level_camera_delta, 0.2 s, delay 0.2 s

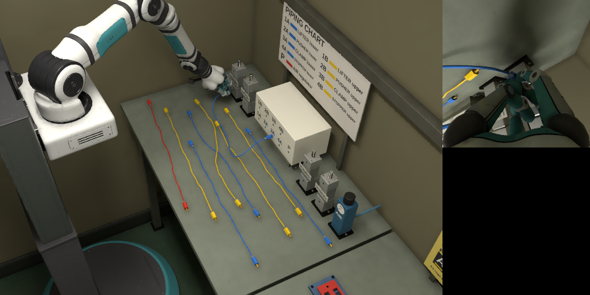R 21 1344 1588, 55 80 24, 73 -60 33, 20, tips 0 31 92, 10 -1 145, -2 -8 125, 7 -12 108, -9 -1 145. Base. Camera 1398, 0 73 68, 100 0 0

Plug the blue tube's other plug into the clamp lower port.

R510498505500500500508t500497508i487501492m492494487r505496486l514502491 B500500500
